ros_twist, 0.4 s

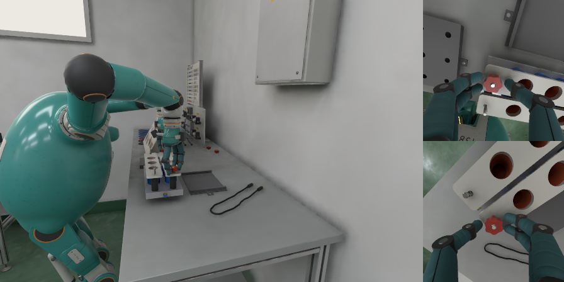R 278 -384 123, 0 0 -100, 80 61 0, 37, tips 0 -28 145, 12 26 147, -12 27 147. L 355 -140 123, 1 0 -100, -12 -99 0, 37, tips 0 28 146, 12 -26 146, -12 -26 147. Base. Camera -48 -1065 390, 57 79 -22, 81 -58 2

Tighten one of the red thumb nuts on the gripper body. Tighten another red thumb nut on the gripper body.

right_twist: {linear: {x: 0.001, y: -0.001, z: 0.000}, angular: {x: 0.00, y: -0.01, z: 2.03}}
right_gripper: {position: 0.037}
right_thumb: {thumb_x: 0.000, thumb_y: 0.000, thumb_z: 0.000}
right_index: {index_x: 0.000, index_y: 0.000, index_z: 0.000}
right_middle: {middle_x: 0.000, middle_y: 0.000, middle_z: 0.000}
left_twist: {linear: {x: 0.002, y: 0.001, z: 0.000}, angular: {x: -0.02, y: 0.00, z: 2.03}}
left_gripper: {position: 0.037}
left_thumb: {thumb_x: 0.000, thumb_y: 0.000, thumb_z: 0.000}
left_index: {index_x: 0.000, index_y: 0.000, index_z: 0.000}
left_middle: {middle_x: 0.000, middle_y: 0.000, middle_z: 0.000}
cmd_vel: {linear: {x: 0.000, y: 0.000}, angular: {z: 0.000}}
